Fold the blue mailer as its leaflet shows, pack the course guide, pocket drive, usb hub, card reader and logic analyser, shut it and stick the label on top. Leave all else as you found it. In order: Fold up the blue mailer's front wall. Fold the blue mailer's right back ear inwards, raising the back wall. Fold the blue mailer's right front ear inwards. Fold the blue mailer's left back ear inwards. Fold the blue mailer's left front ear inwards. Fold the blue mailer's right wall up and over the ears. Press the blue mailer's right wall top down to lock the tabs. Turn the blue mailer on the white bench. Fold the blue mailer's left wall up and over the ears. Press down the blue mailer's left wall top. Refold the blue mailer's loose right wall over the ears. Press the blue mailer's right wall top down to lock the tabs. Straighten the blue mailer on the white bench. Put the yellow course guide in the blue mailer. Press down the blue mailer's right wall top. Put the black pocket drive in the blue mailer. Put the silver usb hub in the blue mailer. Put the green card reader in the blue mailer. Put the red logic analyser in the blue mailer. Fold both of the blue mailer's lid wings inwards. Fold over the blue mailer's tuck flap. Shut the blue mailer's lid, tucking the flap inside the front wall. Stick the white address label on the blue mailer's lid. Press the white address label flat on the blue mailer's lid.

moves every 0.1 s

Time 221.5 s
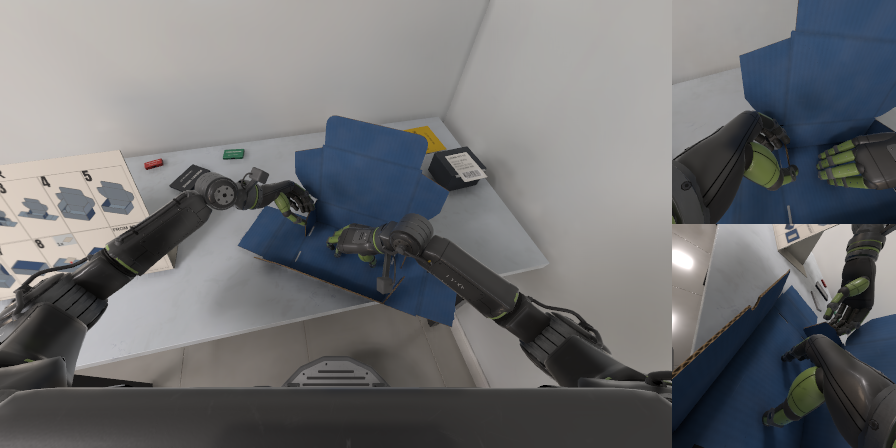C554 R508648330502599515406496535091t514491623i519587628m504606625r488606622l472605602e588611271 L479630352562575476474492404034t515479624i522430625m504430624r487427622l473425609e394595280 E500555

Rt502496500i507517496 L510505502
Rt501497499i507519495 L507505502
Ri507521494 L504505502i499498500m500498501
Ri506517494
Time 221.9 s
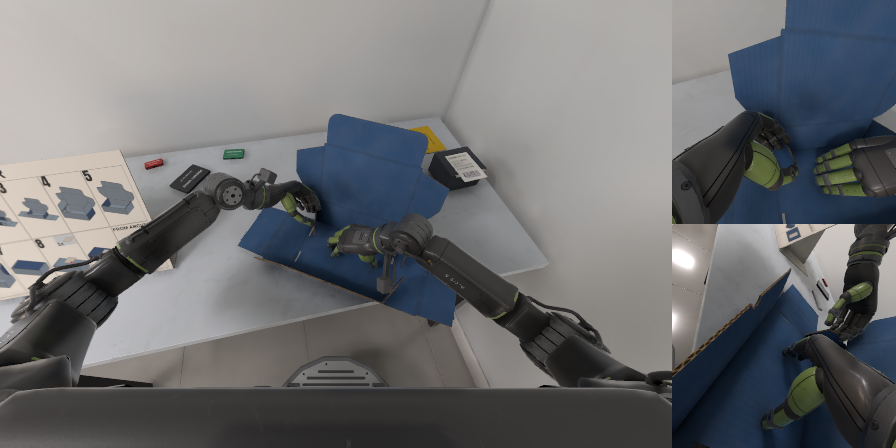C554 R508649330503599515406497535096t513487622i523601626m504606625r488606622l472605602e588611271 L482631353562575477473492404033t515479624i522429625m504432623r487427622l473425609e397596282 E500555

Ri505517493 L500504501i498497500m500496502
Rt503501501i503512495 L500504500m500495502
Rt504503501m500501501 Lm500494502
Rt505504501i498501499 Lm500493502
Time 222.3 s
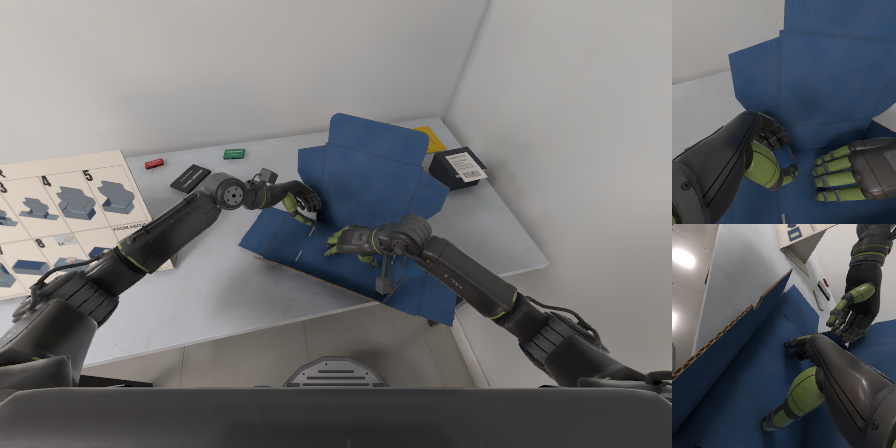C554 R508649330503599515406498534096t513486622i526613621m504605624r488606622l472605602e588612271 L483631353562575477473493404034t515479624i522427625m504431624r487427622l473425609e397596282 E500555

Rt505505501i495494502 Li498499501m500493503
Rt505506502i495494503 Lm499493503
Rm500501502 Lm499493503
Rt506505501i499499500 Li497501500m500492503
